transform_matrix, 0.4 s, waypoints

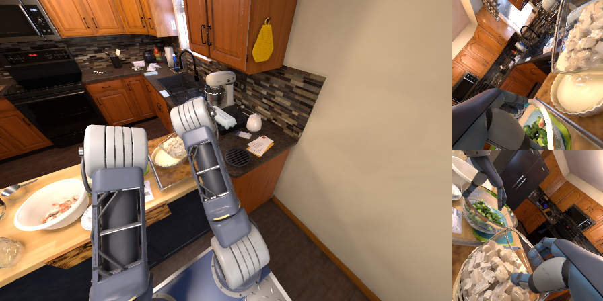R 819 -226 1185, 13 21 -97, 76 60 24, 26, tips 16 32 105, 18 72 92, 4 71 93, -11 69 91. L 823 15 1140, 25 -7 -97, -93 25 -26, 81, tips 13 10 103, 18 -89 104, 3 -89 105, -11 -90 102. Camera 133 -47 1701, 60 -41 -69, -56 -83 0
right matrix: -0.634 0.762 0.134 0.819 0.770 0.603 0.209 -0.226 0.079 0.235 -0.969 1.185; gripper: 0.026; thumb: 0.016 0.032 0.105; index: 0.018 0.072 0.092; middle: 0.004 0.071 0.093; ring: -0.011 0.069 0.091
left matrix: -0.260 -0.933 0.248 0.823 -0.966 0.252 -0.066 0.015 -0.001 -0.257 -0.966 1.140; gripper: 0.081; thumb: 0.013 0.010 0.103; index: 0.018 -0.089 0.104; middle: 0.003 -0.089 0.105; ring: -0.011 -0.090 0.102

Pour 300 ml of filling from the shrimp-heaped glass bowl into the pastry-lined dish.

right matrix: -0.635 0.756 0.159 0.819 0.769 0.598 0.225 -0.227 0.075 0.265 -0.961 1.192; gripper: 0.012; thumb: 0.017 0.051 0.097; index: 0.019 0.068 0.088; middle: 0.004 0.070 0.094; ring: -0.011 0.066 0.089
